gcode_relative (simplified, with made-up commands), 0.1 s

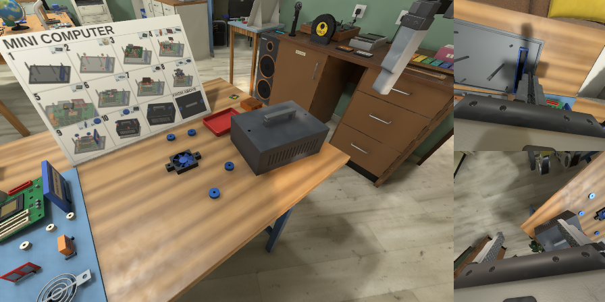R 340 -294 260, 0 0 -100, 0 100 0, 110. L 460 575 104, 0 0 -100, 46 -89 0, 8. Base. Head -6 45. Camera 122 -7 372, 71 -7 -70, -10 -100 0

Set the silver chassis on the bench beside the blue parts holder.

T2 G91 G1 X0.0 Y0.0 Z0.0 A0.0 B0.0 C0.0 S0.4
